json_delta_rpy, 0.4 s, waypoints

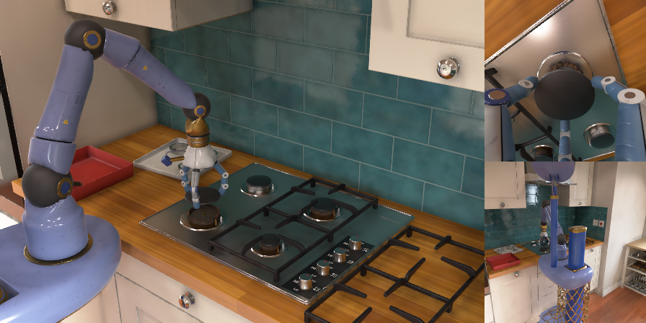R 458 -87 77, 0 0 -100, 87 50 0, 92, tips 0 -55 147, 46 26 147, -47 27 147. Base. Camera -596 -1206 882, 67 61 -42, 66 -75 -3

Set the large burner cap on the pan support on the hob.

{"arm": {"position": {"x": 94.9, "y": -103.2, "z": -1.7}, "grip": 0.55, "thumb": {"thumb_x": 0.0, "thumb_y": 6.9, "thumb_z": -0.6}, "index": {"index_x": -11.1, "index_y": -6.0, "index_z": -0.7}, "middle": {"middle_x": 12.1, "middle_y": -6.6, "middle_z": -0.4}}, "base": {"forward": 0.0, "left": 0.1, "turn_left": 0.0}}
